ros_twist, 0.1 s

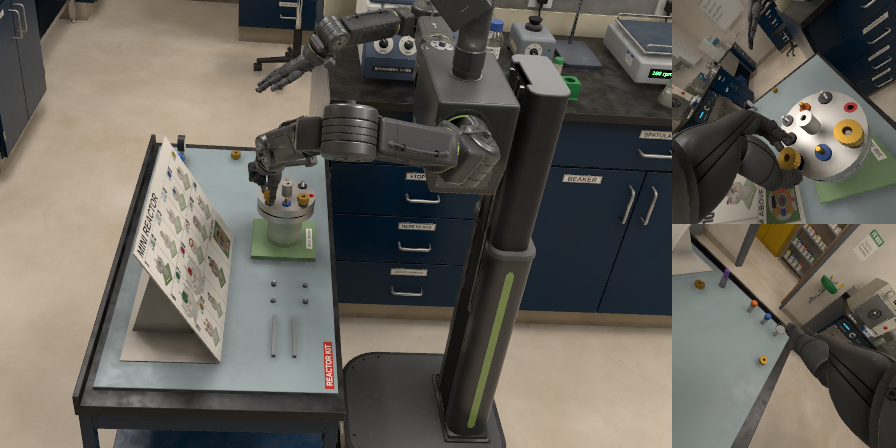R 407 -370 209, 0 -1 -100, 100 1 0, 23, tips 46 87 62, 23 120 82, 4 126 89, -15 122 82, -33 103 72. L 452 37 170, 0 1 -100, -24 97 1, 32, tips 13 -17 105, 20 -62 106, 6 -62 105, -8 -34 53, -19 -34 46. Base. Camera 451 1534 1146, -8 -82 -57, -100 4 8

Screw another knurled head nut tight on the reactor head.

right_twist: {linear: {x: 0.000, y: 0.000, z: 0.000}, angular: {x: 0.00, y: 0.00, z: 0.00}}
right_gripper: {position: 0.024}
right_thumb: {thumb_x: 0.000, thumb_y: 0.000, thumb_z: 0.000}
right_index: {index_x: 0.000, index_y: 0.000, index_z: 0.000}
right_middle: {middle_x: 0.000, middle_y: 0.000, middle_z: 0.000}
right_ring: {ring_x: 0.000, ring_y: 0.000, ring_z: 0.000}
right_little: {little_x: 0.000, little_y: 0.000, little_z: 0.000}
left_twist: {linear: {x: 0.007, y: 0.002, z: -0.002}, angular: {x: 0.06, y: -0.03, z: 0.56}}
left_gripper: {position: 0.032}
left_thumb: {thumb_x: 0.000, thumb_y: 0.000, thumb_z: 0.000}
left_index: {index_x: 0.000, index_y: 0.000, index_z: 0.000}
left_middle: {middle_x: 0.000, middle_y: 0.000, middle_z: 0.000}
left_ring: {ring_x: 0.001, ring_y: 0.001, ring_z: 0.010}
left_little: {little_x: 0.000, little_y: 0.000, little_z: 0.000}
cmd_vel: {linear: {x: 0.000, y: 0.000}, angular: {z: 0.00}}
